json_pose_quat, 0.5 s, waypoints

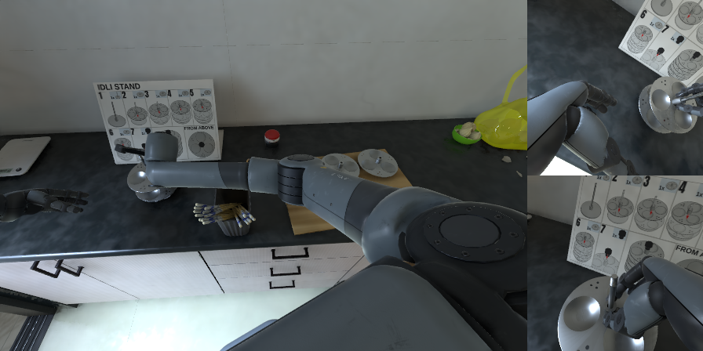R 710 89 108, 9 48 -87, 95 -32 -8, 3, tips 17 32 123, 25 59 125, 6 45 63, -14 43 56. L 625 273 149, -22 -79 -57, -81 -18 56, 96, tips 17 13 122, 29 -106 123, 6 -107 125, -18 -107 121. Camera 119 -34 654, 57 -28 -77, -44 -90 0
{"right": {"position": [0.710, 0.089, 0.108], "rotation": [0.178, -0.791, -0.557, -0.182], "gripper": 0.003, "thumb": [0.017, 0.032, 0.123], "index": [0.025, 0.059, 0.125], "middle": [0.006, 0.045, 0.063], "ring": [-0.014, 0.043, 0.056]}, "left": {"position": [0.625, 0.273, 0.149], "rotation": [0.445, 0.759, -0.458, 0.124], "gripper": 0.096, "thumb": [0.017, 0.013, 0.122], "index": [0.029, -0.106, 0.123], "middle": [0.006, -0.107, 0.125], "ring": [-0.018, -0.107, 0.121]}}

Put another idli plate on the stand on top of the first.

{"right": {"position": [0.710, 0.089, 0.095], "rotation": [0.177, -0.796, -0.549, -0.184], "gripper": 0.000, "thumb": [0.020, 0.043, 0.121], "index": [0.024, 0.049, 0.121], "ring": [-0.013, 0.043, 0.056]}}
